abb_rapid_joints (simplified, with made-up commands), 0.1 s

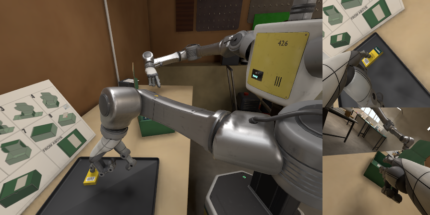R joints 30 77 -37 77 -45 81 84, 525 -415 942, -1 24 -97, 0 97 24, 0, tips 30 105 101, 29 155 105, 5 37 83, -10 34 77. L joints 67 44 -66 90 65 -74 45, 717 162 894, -30 8 -95, -92 24 31, 61, tips 15 -19 122, 26 -146 113, 7 -47 80, -11 -44 71. Torso joints 704. Camera 636 527 1263, -14 -89 -43, -98 17 -4
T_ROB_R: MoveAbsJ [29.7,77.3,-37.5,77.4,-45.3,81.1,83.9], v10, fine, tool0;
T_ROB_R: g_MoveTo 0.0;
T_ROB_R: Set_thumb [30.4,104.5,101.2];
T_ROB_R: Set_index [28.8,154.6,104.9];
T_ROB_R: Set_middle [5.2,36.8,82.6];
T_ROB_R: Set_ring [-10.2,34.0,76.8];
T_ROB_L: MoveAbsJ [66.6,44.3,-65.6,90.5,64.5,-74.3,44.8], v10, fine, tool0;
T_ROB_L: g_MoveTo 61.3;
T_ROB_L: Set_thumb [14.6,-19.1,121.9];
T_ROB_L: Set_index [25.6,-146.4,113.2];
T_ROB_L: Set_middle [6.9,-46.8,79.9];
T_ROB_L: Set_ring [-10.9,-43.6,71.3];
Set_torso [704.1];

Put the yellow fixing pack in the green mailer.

T_ROB_R: g_MoveTo 0.2;
T_ROB_R: Set_thumb [30.1,104.6,101.3];
T_ROB_R: Set_index [28.8,154.4,105.0];
T_ROB_R: Set_middle [5.2,36.5,83.3];
T_ROB_R: Set_ring [-10.4,33.6,77.3];
T_ROB_L: MoveAbsJ [66.6,44.0,-65.5,90.2,63.0,-73.6,46.1], v40, fine, tool0;
T_ROB_L: g_MoveTo 34.4;
T_ROB_L: Set_thumb [14.5,-20.8,121.8];
T_ROB_L: Set_index [15.6,-94.4,135.2];
T_ROB_L: Set_middle [6.9,-46.8,80.0];
T_ROB_L: Set_ring [-10.9,-43.7,70.9];
